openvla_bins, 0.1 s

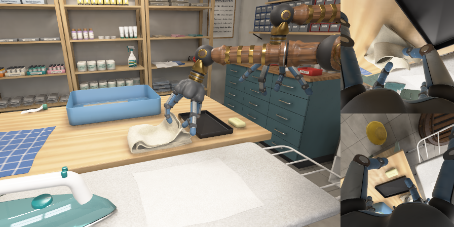R 418 -100 947, 1 94 35, -78 22 -58, 75, tips 0 -47 179, 146 0 157, 0 48 179, -145 0 158. L 30 33 934, -37 91 20, 87 27 40, 46, tips 0 34 179, 141 0 162, 0 -32 178, -143 0 160. Camera 424, -2 -94 -35

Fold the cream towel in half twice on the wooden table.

128 128 128 128 128 128 98 128 128 128 128 128 128 128 128 128 128 128 128 129 128 129 129 129 125 66 128 128 128 128 128 128 128 129 128 128 128 128
